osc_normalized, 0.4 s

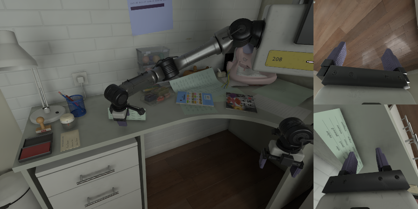R 411 -670 796, -36 -12 -92, 88 29 -38, 50. L 379 -6 731, 0 0 -100, 0 100 0, 94. Camera 978 -250 1263, -80 -35 -49, -40 92 0

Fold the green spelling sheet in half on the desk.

[-0.015, 0.000, 0.002, -0.051, -0.103, -0.400, 0.17, 0.000, 0.000, 0.000, 0.000, 0.000, 0.000, -1.00]
